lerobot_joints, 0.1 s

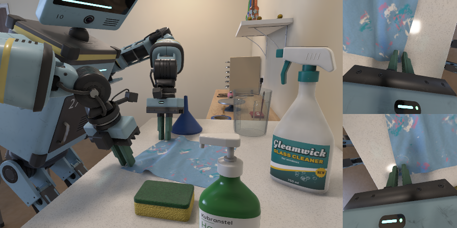R joints -7 107 24 126 107 -53 -40, 412 -312 16, 14 36 -92, 97 -23 6, 12. L joints 137 -4 -114 84 -64 56 -25, 459 -124 15, 0 -22 -98, -97 24 -6, 12. Torso joints 399. Camera 647 -806 261, -23 94 -24, 97 23 -3
{"right_j1.pos": -6.9, "right_j2.pos": 106.6, "right_j3.pos": 24.3, "right_j4.pos": 125.6, "right_j5.pos": 107.2, "right_j6.pos": -52.9, "right_j7.pos": -40.1, "right_grip.pos": 11, "left_j1.pos": 136.7, "left_j2.pos": -4.1, "left_j3.pos": -113.7, "left_j4.pos": 84.3, "left_j5.pos": -64.2, "left_j6.pos": 56.3, "left_j7.pos": -25.5, "left_grip.pos": 11, "t1.pos": 399.3}

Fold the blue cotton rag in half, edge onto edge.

{"right_j1.pos": -8.0, "right_j2.pos": 107.5, "right_j3.pos": 24.7, "right_j4.pos": 124.6, "right_j5.pos": 107.8, "right_j6.pos": -52.2, "right_j7.pos": -40.8, "right_grip.pos": 6, "left_j1.pos": 136.1, "left_j2.pos": -4.3, "left_j3.pos": -113.7, "left_j4.pos": 83.0, "left_j5.pos": -64.2, "left_j6.pos": 56.6, "left_j7.pos": -26.3, "left_grip.pos": 5, "t1.pos": 399.2}
